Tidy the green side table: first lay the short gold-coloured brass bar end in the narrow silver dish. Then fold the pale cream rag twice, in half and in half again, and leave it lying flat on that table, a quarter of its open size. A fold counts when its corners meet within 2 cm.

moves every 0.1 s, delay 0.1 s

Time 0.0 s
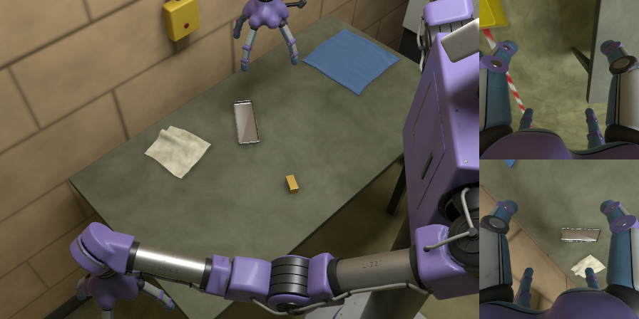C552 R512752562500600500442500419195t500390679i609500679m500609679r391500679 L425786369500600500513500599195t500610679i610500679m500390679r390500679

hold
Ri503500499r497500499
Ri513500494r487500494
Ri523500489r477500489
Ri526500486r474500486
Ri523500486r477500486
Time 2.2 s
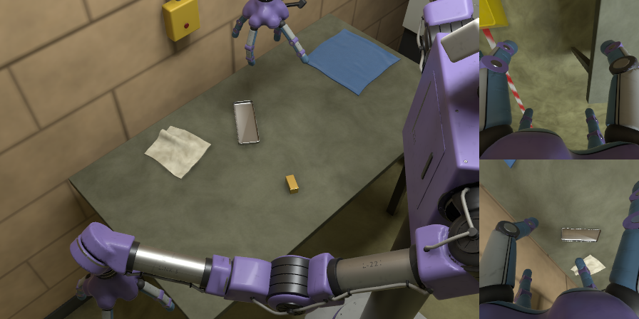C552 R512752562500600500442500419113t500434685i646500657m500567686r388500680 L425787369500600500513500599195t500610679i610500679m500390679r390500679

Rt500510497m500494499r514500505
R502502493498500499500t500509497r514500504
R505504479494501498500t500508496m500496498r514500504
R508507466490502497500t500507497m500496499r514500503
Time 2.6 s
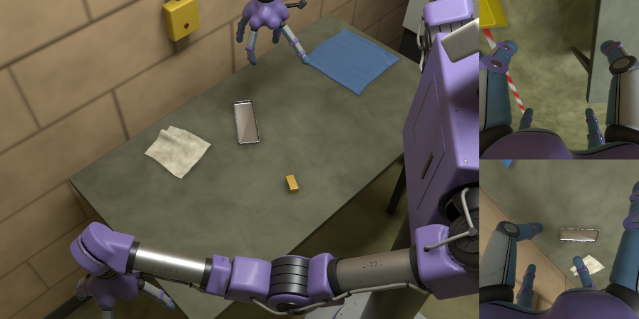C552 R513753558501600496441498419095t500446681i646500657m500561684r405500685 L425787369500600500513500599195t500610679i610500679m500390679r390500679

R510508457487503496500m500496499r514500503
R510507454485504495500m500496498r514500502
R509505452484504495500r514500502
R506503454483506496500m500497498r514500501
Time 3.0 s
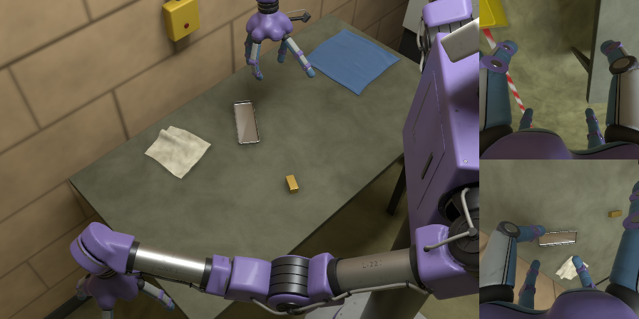C552 R518756539507597477437486424086t500450679i646500657m500556682r421500688 L425787369500600500513500599195t500610679i610500679m500390679r390500679

R501501457483508497500m500496498r514500501
R491499465484510499500m500496498r514500500
R479498475486512502500m500496498r514500500
R468498487488513506500r514500499
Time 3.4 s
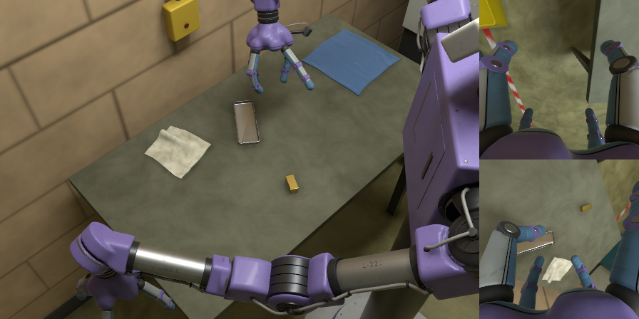C552 R512755522503589454426471440081t500451679i646500657m500551680r440500689 L425787369500600500513500599195t500610679i610500679m500390679r390500679

R460498498491514509500r514500499
R458498500493514510500r514500498
R459498496493514510500r514500498
R464499490491515510500r514500497
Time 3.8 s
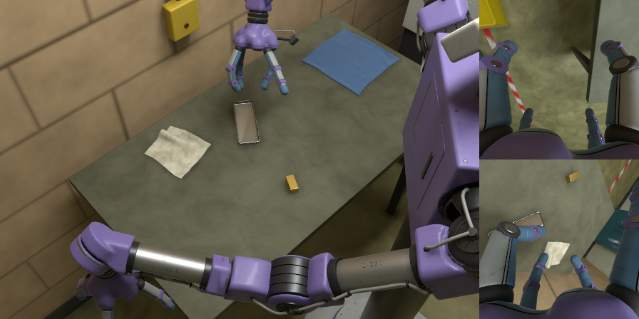C552 R497754521485583446421457457080t500450679i646500657m500550679r454500687 L425787369500600500513500599195t500610679i610500679m500390679r390500679

R469500485490515510500r514500497
R475501484490515509500r513500496
R479502485490516509500r513500496
R483501489490516509500r513500495
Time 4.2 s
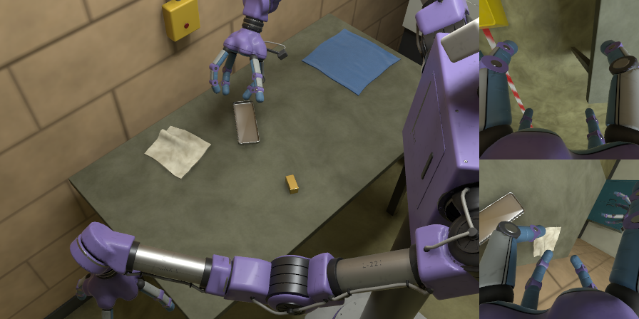C552 R485754514463572441420444481080t500450679i646500657m500550679r470500683 L425787369500600500513500599195t500610679i610500679m500390679r390500679

R487501493491517509500r513500495
R489500498492517510500r513500494
R492499502493517511500r512500494
R493498504493516511500r512500493
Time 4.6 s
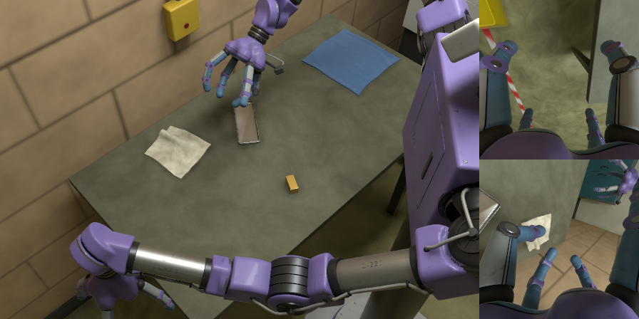C552 R480754512441559445426433506080t500450679i646500657m500550679r485500676 L425787369500600500513500599195t500610679i610500679m500390679r390500679

R495499503494516511500r512500493
R496500502494516511500r511500493
R499500500494515510500r511500492
R500502497495515509500r511500492
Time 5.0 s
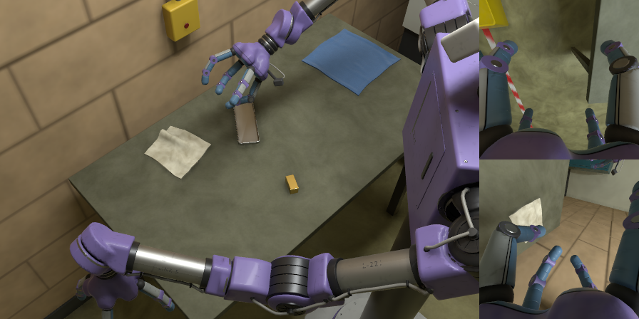C552 R478753514423545455440425528080t500450679i646500657m500550679r498500668 L425786369500600500513500599195t500610679i610500679m500390679r390500679

R502504493495514508500r510500492
R504505490495514507500r510500491
R504506489495514506500r510500491
R506505488495514504500r509500491
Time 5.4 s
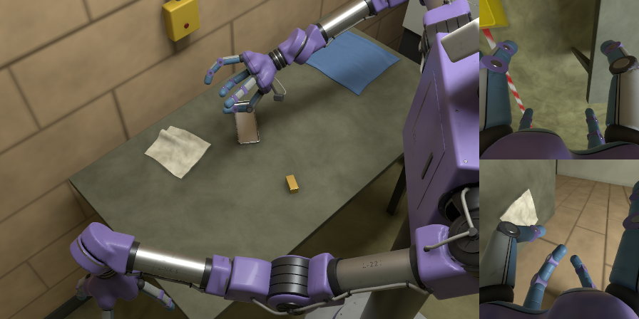C552 R478755510411534469455422544080t500450679i646500657m500550679r510500658 L425787369500600500513500599195t500610679i610500679m500390679r390500679

R507504488495514503500r509500490
R507502490494515502500r508500490
R507500492493516500500r508500490
R506498495493516497500r508500490
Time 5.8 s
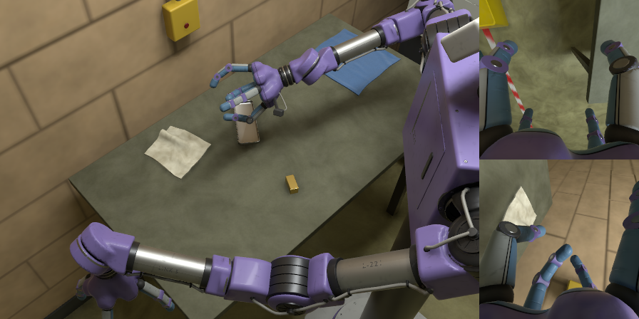C552 R481756507405530487468426559081t500450679i646500657m500550679r520500647 L425786369500600500513500599195t500610679i610500679m500390679r390500679

R505497498493516495500r506500491
R504497500492515492500r504500493
R504497499491513490500r502500495
R505501497491510487500r501500495
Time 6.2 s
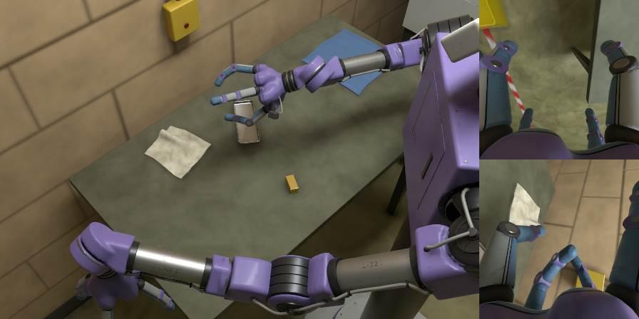C552 R483755507408539503475436573081t500450679i646500657m500550679r526500637 L425786369500600500513500599195t500610679i610500679m500390679r390500679

R507506494492508485500r501500496
R509512489492506484500r501500496
R511516484492504484500r500500496
R511518480491502483500r500500496
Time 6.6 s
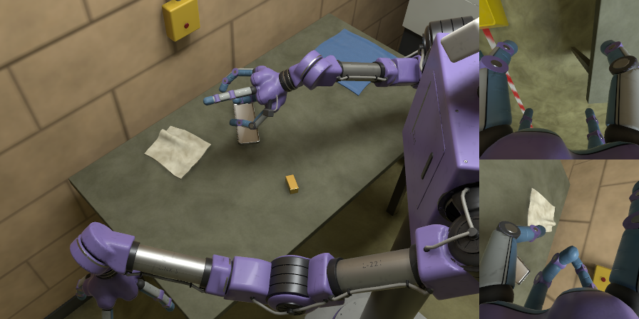C552 R488761502421561504469453583080t500450679i646500657m500550679r527500632 L425786369500600500513500599195t500610679i610500679m500390679r390500679

R509519478491500483500r500500496
R504518476491499483500r500500496
R499515475491498484500r500500496
R491509475490496484500r500500496
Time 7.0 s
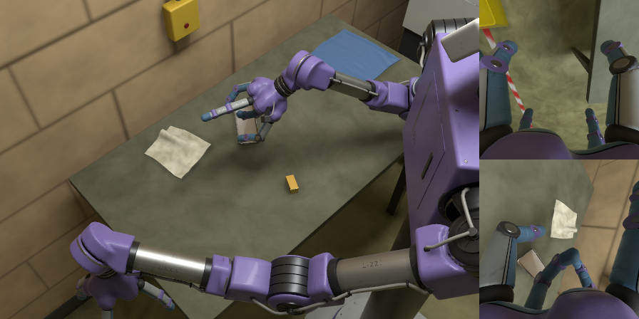C552 R490767492434575495460470587080t500450679i646500657m500550679r527500627 L425786369500600500513500599195t500610679i610500679m500390679r390500679

R488505478490496484500r500500496
R495504482490497484500r500500496
R508507484490499484500r500500496
R523512487490502484500r500500496
